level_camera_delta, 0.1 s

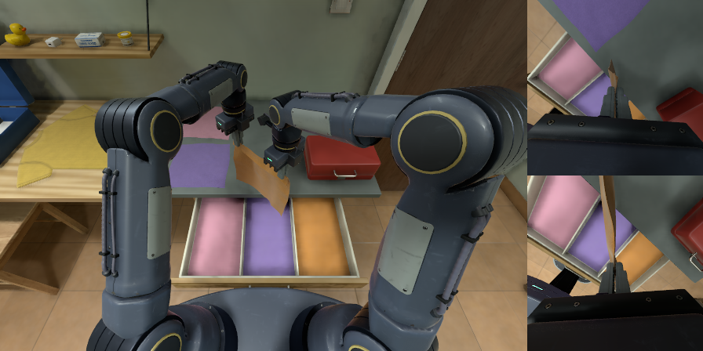R 55 523 414, 0 100 0, 71 0 70, 2. L -83 523 549, 0 100 0, 71 0 70, 3. Base. Head 0 52. Camera 1536, 0 79 61, 100 0 0

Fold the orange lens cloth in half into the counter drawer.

R491501484500511500498 L506501498501511500497 B500500500 E500500
